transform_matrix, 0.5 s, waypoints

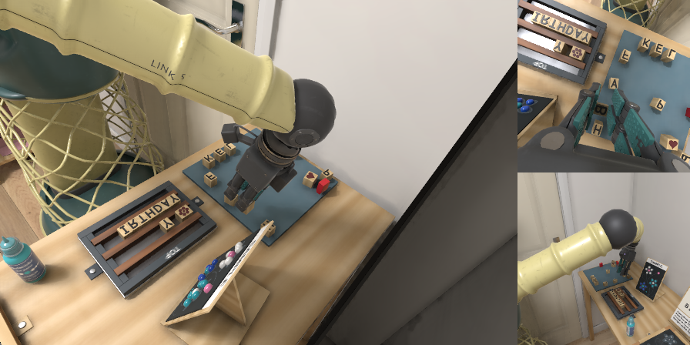R 781 -64 88, -34 0 -94, 1 100 -1, 23. Camera 1003 -378 536, -37 60 -71, 79 61 10
matrix: -0.941 0.010 -0.338 0.781 0.011 1.000 -0.003 -0.064 0.338 -0.007 -0.941 0.088; gripper: 0.023

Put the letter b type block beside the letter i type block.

matrix: -0.703 -0.691 -0.170 0.709 -0.626 0.714 -0.312 -0.171 0.337 -0.113 -0.935 0.092; gripper: 0.014
